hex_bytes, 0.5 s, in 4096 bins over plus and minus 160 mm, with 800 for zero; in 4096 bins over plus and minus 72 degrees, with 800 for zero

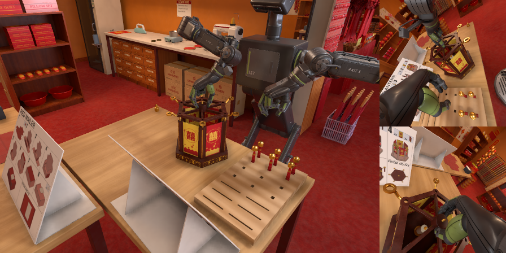R 51 418 907, 0 100 0, -100 0 3, 29, tips 15 25 124, 25 68 125, 6 69 125, -10 43 56, -22 42 51. L 298 389 775, 1 100 -1, 97 -1 -24, 24, tips 15 -27 124, 24 -67 125, 6 -66 126, -10 -40 66, -22 -39 60. Base. Camera 626, 0 50 87, 100 0 0

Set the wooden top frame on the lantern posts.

7E97F186E7E480480EDA2800800800800800800800800800800800800800800800800800800800800800BF1800800800800800800800800800800800800800800800800800800
